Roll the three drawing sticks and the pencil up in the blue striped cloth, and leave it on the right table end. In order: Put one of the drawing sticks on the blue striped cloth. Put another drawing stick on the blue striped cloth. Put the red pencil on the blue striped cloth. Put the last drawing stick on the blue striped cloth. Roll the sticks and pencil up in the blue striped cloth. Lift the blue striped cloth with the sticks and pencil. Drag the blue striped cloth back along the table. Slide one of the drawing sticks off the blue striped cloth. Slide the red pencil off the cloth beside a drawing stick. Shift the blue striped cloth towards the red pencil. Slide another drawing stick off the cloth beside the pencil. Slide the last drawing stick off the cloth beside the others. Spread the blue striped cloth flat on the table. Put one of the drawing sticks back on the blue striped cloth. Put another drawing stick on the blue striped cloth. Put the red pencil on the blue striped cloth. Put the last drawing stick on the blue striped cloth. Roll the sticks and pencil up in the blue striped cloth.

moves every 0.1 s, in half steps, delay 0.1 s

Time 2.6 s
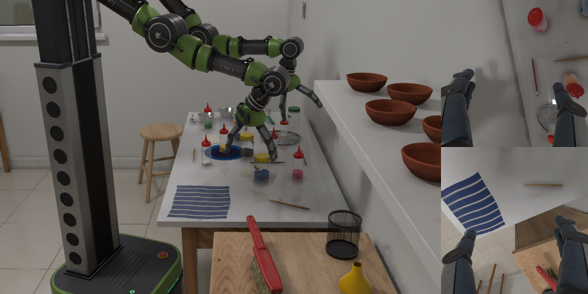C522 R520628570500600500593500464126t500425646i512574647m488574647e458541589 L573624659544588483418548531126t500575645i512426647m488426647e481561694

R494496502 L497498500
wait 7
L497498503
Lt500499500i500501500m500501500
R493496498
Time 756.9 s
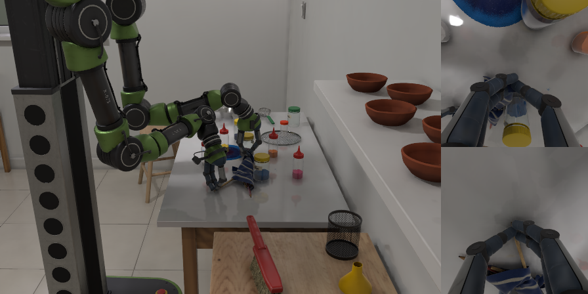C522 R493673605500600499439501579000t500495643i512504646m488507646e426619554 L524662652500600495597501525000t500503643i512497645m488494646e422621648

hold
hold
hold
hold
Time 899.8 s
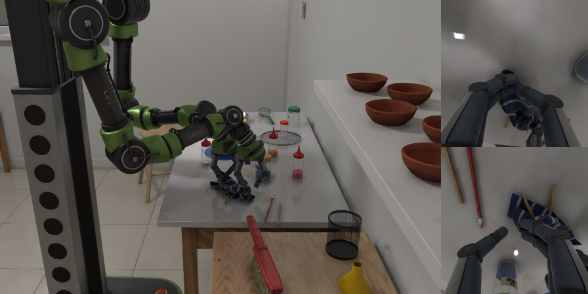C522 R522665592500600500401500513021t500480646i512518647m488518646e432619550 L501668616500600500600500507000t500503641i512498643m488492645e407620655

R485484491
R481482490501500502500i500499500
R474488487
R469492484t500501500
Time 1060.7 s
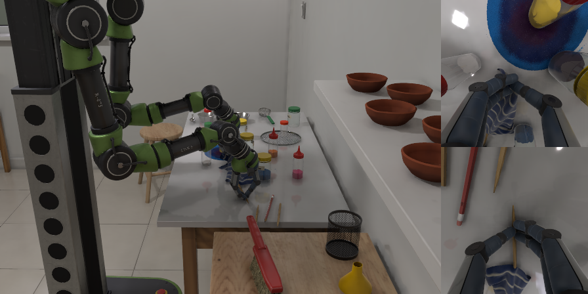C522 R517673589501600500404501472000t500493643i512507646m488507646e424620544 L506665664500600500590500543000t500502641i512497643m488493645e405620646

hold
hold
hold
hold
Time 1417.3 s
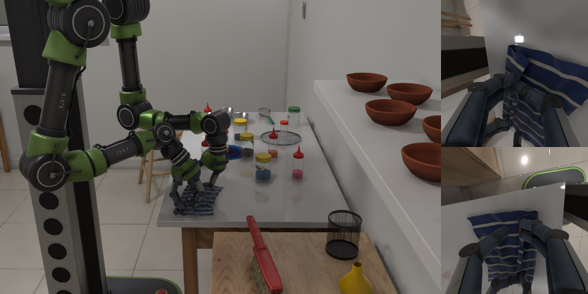C522 R472670568502600500401502512017t500482646i512516647m488517647e386615517 L475671601441581500580559488000t500504642i512495644m488495644e421621648

R507500499
hold
hold
hold
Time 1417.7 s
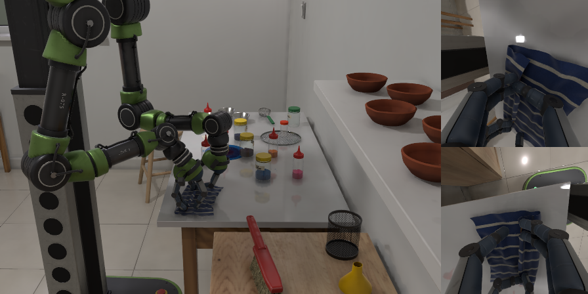C522 R473670568502600500401502512017t500482646i512516647m488517647e386615518 L476671601440580499579560488000t500504642i512495644m488495644e422621647

hold
hold
hold
hold
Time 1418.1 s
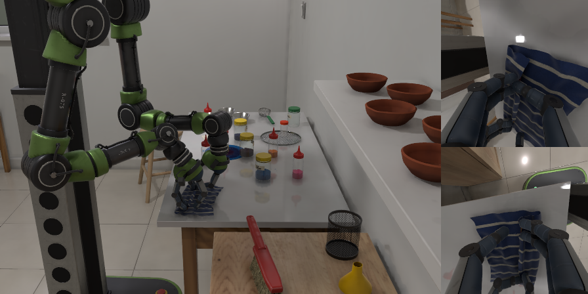C522 R473670568502600500401502512017t500482646i512516647m488517647e386615518 L476671601440580500579560488000t500504642i512495644m488495644e422621647

hold
hold
hold
hold
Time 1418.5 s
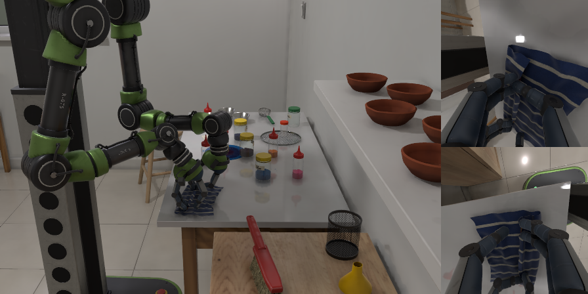C522 R473670568502600500401502512017t500482646i512516647m488517647e386615518 L476671601440580500579560488000t500504642i512495644m488495644e422621647

hold
hold
hold
hold
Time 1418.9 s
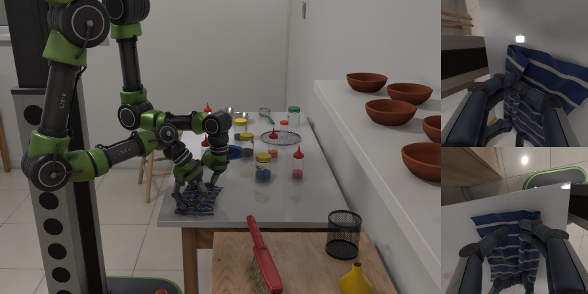C522 R473670568502600500401502512017t500482646i512516647m488517647e386615518 L476671601440580500579560488000t500504642i512495644m488495644e422621647

hold
hold
hold
hold
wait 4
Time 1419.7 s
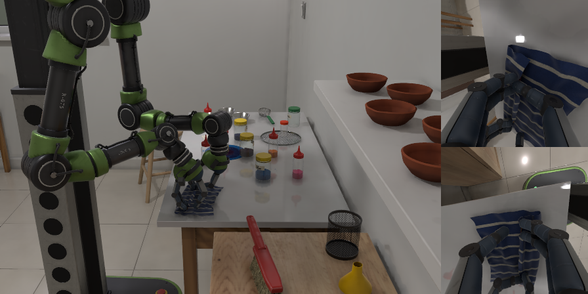C522 R473670568502600500401502512017t500482646i512516647m488517647e386615518 L476671601440580500579560488000t500504642i512495644m488495644e422621647

hold
hold
hold
hold
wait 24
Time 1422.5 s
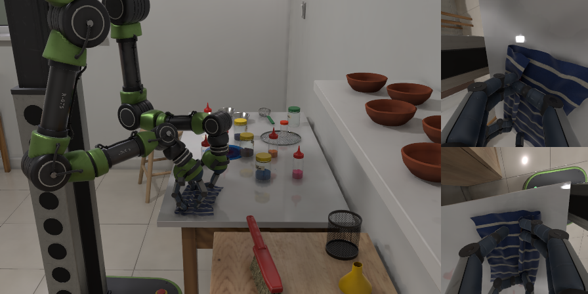C522 R473670568502600500401502512017t500482646i512516647m488517647e386615518 L476671601440580500579560488000t500504642i512495644m488495644e422621647

hold
hold
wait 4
R500498500 L498498501500500497500t500488493i500511495m500510495
R501498502500500503500t500499500i500501500m500501500 L498498501501500494500t500496498i500504498m500503498
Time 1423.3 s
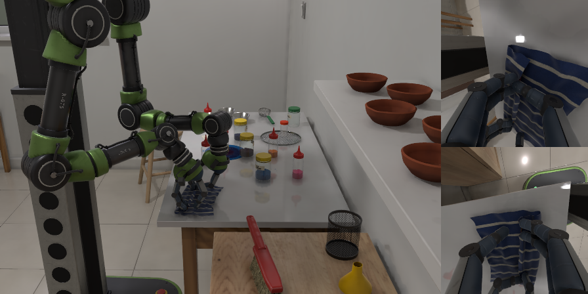C522 R473670568502600500401502512017t500482646i512516647m488517647e386615518 L476671601440580500579560488000t500504642i512495644m488495644e422621647

R501496502499500506500 L498498501500500490500t500506502i500496501m500495501
R500496503501500507500t500499500i500502500 L498498501500500487500t500509504i500493502m500492503
R500496503499500508500t500499500i500501500m500501500 L498496501500500484500t500510504i500492502m500492503
R500494503500500510500t500499500i500501500m500501500 L501496502499500480500i500495502m500495502
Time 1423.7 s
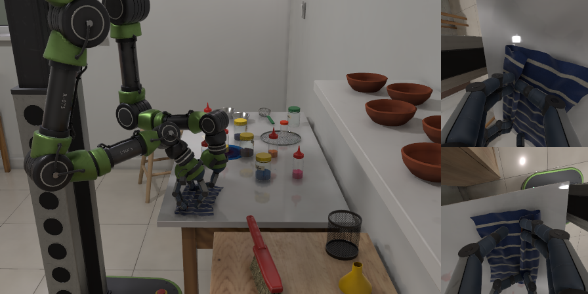C522 R474670568498600500401498512019t500481646i512518647m488517647e387616519 L476671601445583500583555488003t500510644i512491646m488490646e420621648

R500494503500500513500i500501500 L498496501499500477500t500502500m500498500
R500494503500498513500t500498500i500502500m500502500 L498496501501500476500
R499494506499498514500 L498494501501500476500t500499500i500501500
R501496507499500514500t500497500i500503500m500503500 L498494501500500474500
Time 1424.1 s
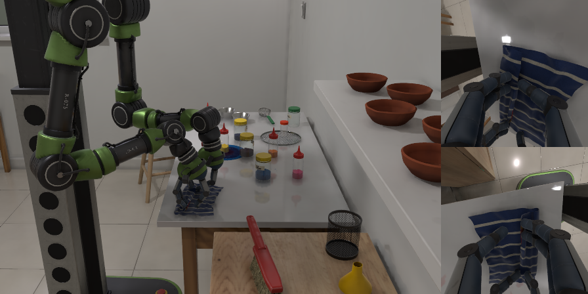C522 R474669569491600500401491511022t500480646i512519647m488519647e389617522 L476670601456590500589543488010t500514645i512487647m488487647e415621651

R497496513499500511500t500497500i500503500m500503500 L500494503500500474500
R493498516500500510500t500497500i500503500m500503500 L498494501500500474500t500504500i500496499m500496500
R488498523501500507500t500495500i500505500m500505500 L497496503501500479500t500506500i500494500m500495500
R485500525499500506500t500497500i500503500m500503500 L494496502500500482500t500503500i500496500m500497500
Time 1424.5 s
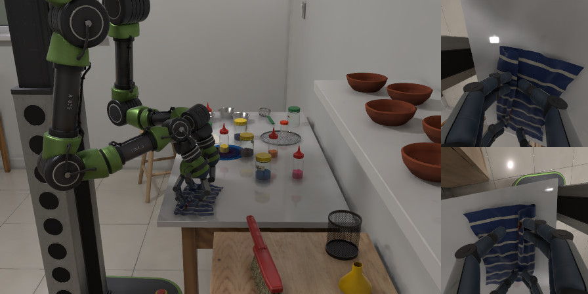C522 R473669571484599500402484511029t500476646i512522647m488522647e393618525 L477670601471596500595529488012t500515646i512486647m488485646e410620656

R483502524499500506500t500495500i500505500m500505500 L493498504499500486500t500508500i500491500m500492500
R486506521501500507500t500497500i500503500 L493498501498500488500t500504500i500496500m500496500
R491508515501500507500t500497500i500503500 L493502504t500509500i500491500m500491500
R495508509501500507500 L493506504t500503500i500497500m500497500
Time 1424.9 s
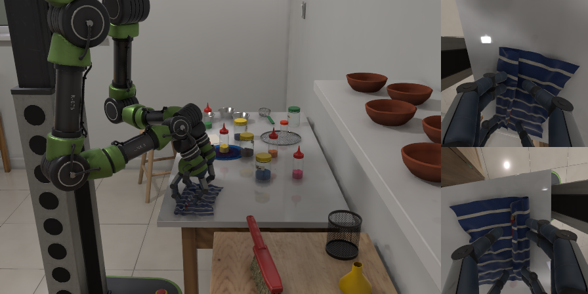C522 R470669575480598500403481511039t500472646i512527647m488527647e395619525 L476669602479598500597521488026t500522646i512479647m488479647e406620660

R495506504499500506500 L493508504501500502500t500507500i500493500m500493500
R497504503499500506500 L493508501501500504500
L496506501
R498502501
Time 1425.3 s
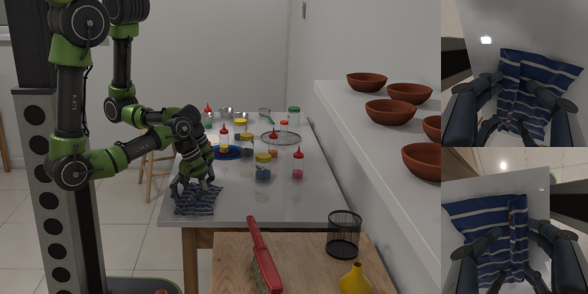C522 R470670576477597500403477511040t500471646i512528647m488528647e397619526 L475671602478598500597522488040t500529646i512472647m488472647e406619661

hold
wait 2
Rt500499500i500501500m500501500 L497500500t500501500i500499500m500499500
R497500497500500497500 L496500498500500497500
R496500495501500494500t500498500i500502500m500502500 L492500499501500494500t500504500i500496500m500496500
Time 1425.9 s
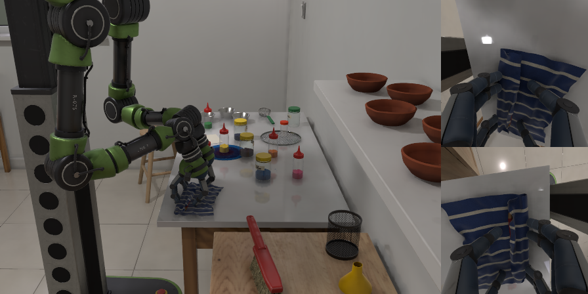C522 R470671576477597500403477511041t500470646i512528647m488528647e397619526 L475671602477597500597522489042t500530646i512471647m488471647e406619661

R493500495501500492500 L489498499500500490500
R491500495500500490500t500498500i500502500m500503500 L486498499500500490500t500507500i500494500m500494500
R489502493500500487500 L483498498498500488500
R489502493500500487500 L483500498500500487500i500496500m500496500
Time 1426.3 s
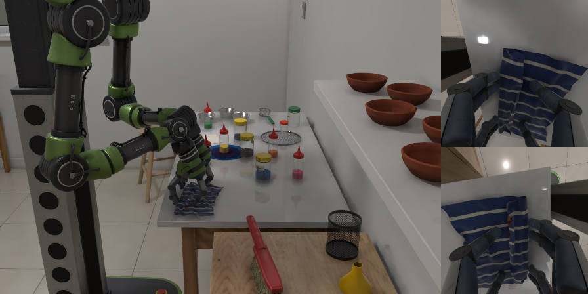C522 R469671575481598500402482511045t500468646i512530647m488530647e395619524 L473671602482598500598517489052t500536646i512467647m488467647e404619663

R489504493501500486500 L486502499499500486500
R492502494500500484500 L489502499500500484500
R493502495500500484500 L492504499500500484500
R495502497500500484500 L493504501500500484500t500499500
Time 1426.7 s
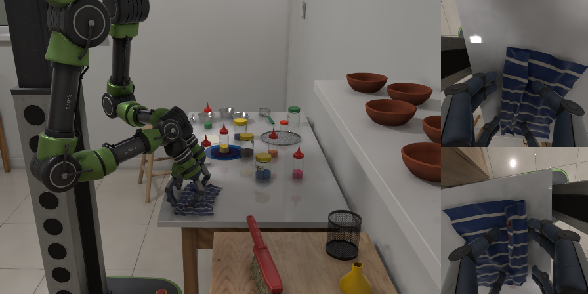C522 R468672574490600500401490511046t500468646i512531647m488531647e391617520 L471671602491600500599509489057t500538646i512464647m488464647e402617668

R495504497500500487500 L494504502500500487500
R493504498500500487500 L494504502500500490500
L496502501501500492500
R496502498499500493500 L496502501501500494500
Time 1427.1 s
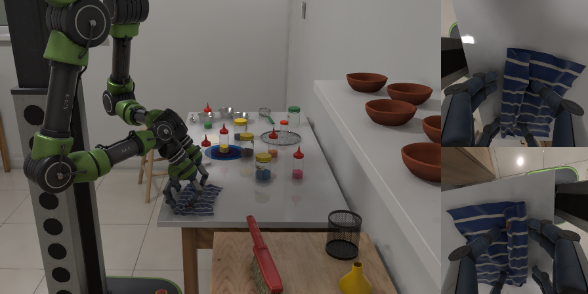C522 R467672573498600500401498511046t500468646i512531647m488531647e389616516 L470672602499600500599501489056t500537646i512464647m488464647e402616672

L497502500
hold
R498500501
hold
hold
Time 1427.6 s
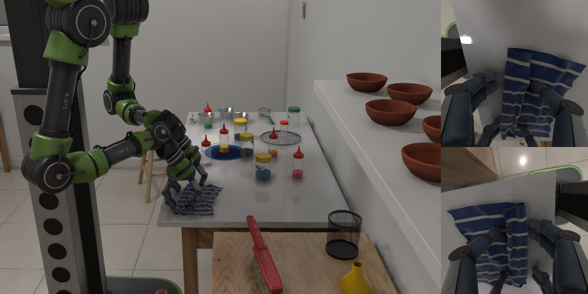C522 R467672573500600499401500511046t500468646i512531647m488531647e389615514 L470672602501600500599499489056t500537646i512464647m488464647e402616674

Rt500501500m500499500 Lt500499500i500501500m500501500
L498500501
Rt500502500i500499500m500498500
R497500500 L497500503t500498500i500502500m500501500
Ri500498500 L496498501t500499500i500501500
Rt500501500m500499500 L496498501t500498500i500502500m500502500
R498500501t500502499i500498499m500498499 L496498501t500496500i500504500m500505500
Lt500498500i500502500m500501500
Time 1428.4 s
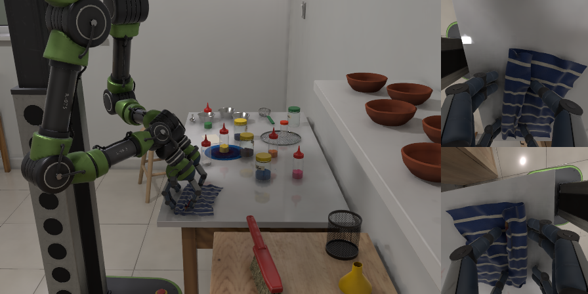C522 R467672573500600499401500511043t500470646i512529647m488529647e389615514 L470672602500600500599500489053t500535646i512465647m488465647e402616674

R496500501 L497500503m500501500
Rt500501500i500499500m500499500 L497500503t500498500i500502500m500501500
R496500501501500502500t500499500i500501500m500501500 L496500501m500502500
Rt500501500i500499500m500499500 L496500501t500496500i500505500m500505500
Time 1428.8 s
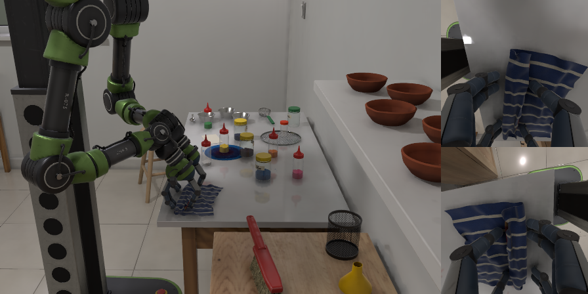C522 R466673573500600499401500511039t500472645i512528646m488528646e389615513 L469672602500600500599500489048t500533646i512468647m488467647e402616675

L496500501t500498499i500502499m500502499
Lt500498500i500502500m500501500
Lt500498500i500502500m500501500
Rt500502500i500498500m500498500 Lt500499500i500501500m500500501
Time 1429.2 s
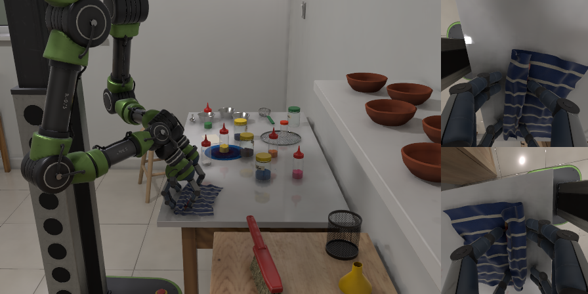C522 R466673573500600500401500511038t500472645i512527646m488527646e389615513 L469672602500600500599500489042t500530645i512471646m488470646e402615675

Rt500501500i500499500m500499500 Lt500498500i500501500m500501500
Ri500500501 L497500500i500502500m500502500
Rt500501500i500499500m500499500 L497500500499500498500i500501500m500501500
Rt500500501i500500501m500500501 Lm500502500
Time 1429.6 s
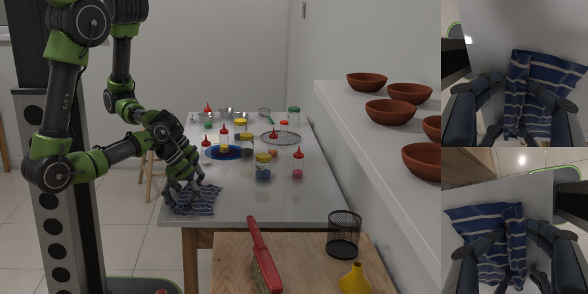C522 R466673573500600500401500511036t500473645i512526646m488526646e389615513 L468672602500600500599500489039t500528646i512472647m488471647e402615675

Rt500501500i500499500m500499500
hold
Ri500499500
hold
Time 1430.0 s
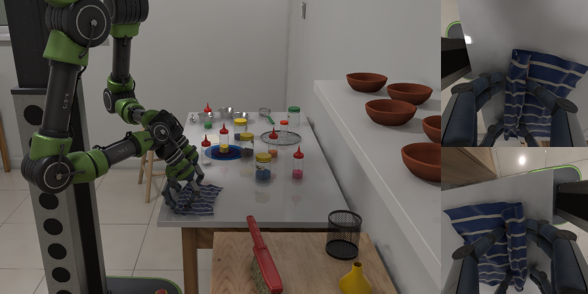C522 R466673573500600500401500511035t500474645i512526647m488525647e389615513 L468672602501600499599499489038t500528646i512473647m488473647e401615676

Ri500499500
Ri500499500m500499500 Li500501500m500501500
R497500500t500501500i500498500
Rt500500501i500499500 L498498501t500498500i500502500m500502500
Rt500501500i500498500 L498498501501498502500
R496500501t500501500m500499500 Lt500499500i500501500m500501500
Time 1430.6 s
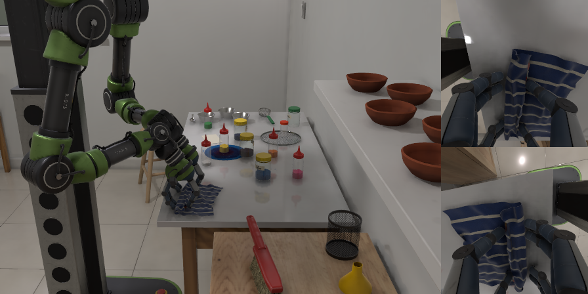C522 R466673573500600500401500511033t500475645i512524647m488524646e389615513 L468672602501600499599499489036t500527646i512474647m488474647e401615676

L500500500t500498500i500501500m500501500
R496498501t500501500i500499500m500499500 Lt500499500m500501500
R497498500500502500500t500501500m500499500 Li500501500
Ri500499500 Lm500501500
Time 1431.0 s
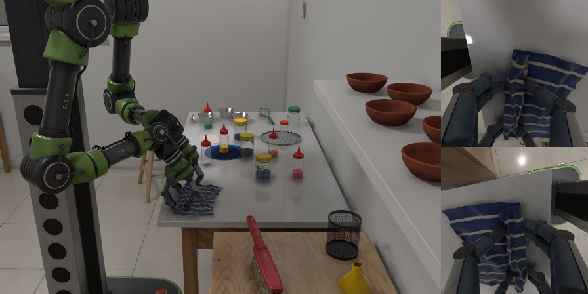C522 R465673574500600500401500511031t500476645i512523647m488524646e389615513 L468672603500600500599500489033t500525646i512475647m488475647e402615675

Rt500501500m500499500
hold
hold
hold
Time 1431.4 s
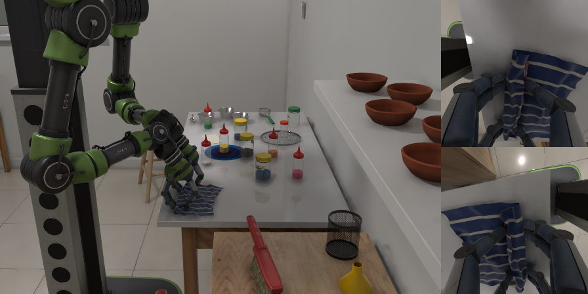C522 R465673573500600500401500512029t500477645i512522647m488523646e389615513 L468672602500600500599500489032t500525646i512476647m488476647e402615675

hold
R501500502
hold
hold
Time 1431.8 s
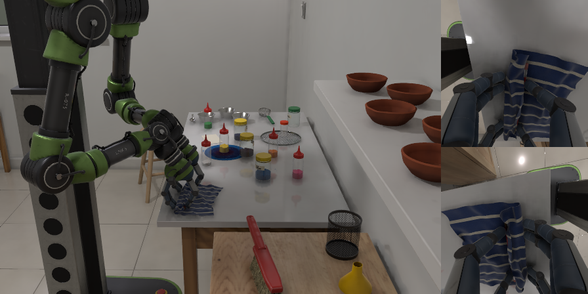C522 R465673574500600500401500512029t500477645i512522647m488523646e389615513 L468672602500600500599500489032t500525646i512476647m488476647e402615675

hold
hold
hold
R500498500 Lt500501500m500499500
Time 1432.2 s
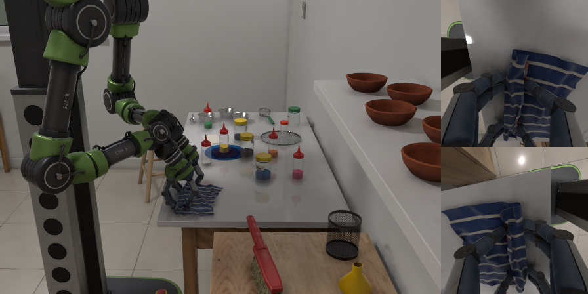C522 R465673574500600500401500512029t500477645i512522647m488523646e389615513 L468672602500600500599500489032t500525646i512476647m488476647e402615675

Rt500499500i500501500m500501500 L500498500501502502500t500502500i500498500m500498500
R502496499t500498500i500502500m500502500 L500496500
R500494500498498501500t500496500i500504500m500504500 L502494499500502503500t500502500i500498500m500498500
R500492497 L500492497
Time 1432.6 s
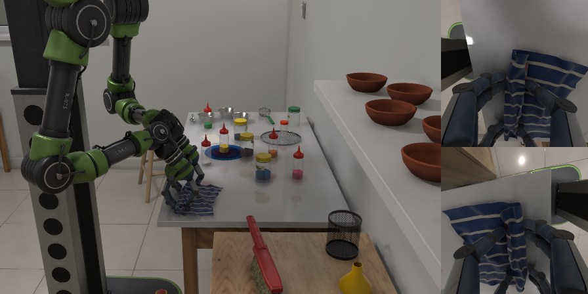C522 R466672574500600500401500512031t500476645i512523647m488524646e389615513 L468672603500600500599500489035t500527646i512474647m488474647e402615675

R499492498 L502490496499500498500
R502490499500500497500 L505490496
R503490500m500499500 L509490498501500494500t500499500i500501500m500501500
R507490499501500494500m500499500 L512492498
